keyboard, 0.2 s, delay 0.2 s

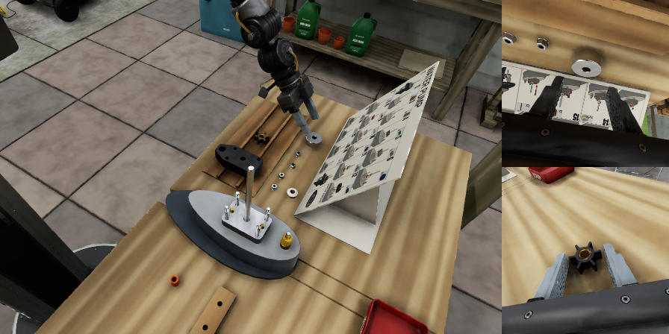R -26 650 -154, 80 43 41, 46 0 -89, 49. L 200 600 661, 54 78 -31, 50 0 87, 58. Base. Camera 1468, 4 77 63, 100 -5 0

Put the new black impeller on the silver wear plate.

R> x40
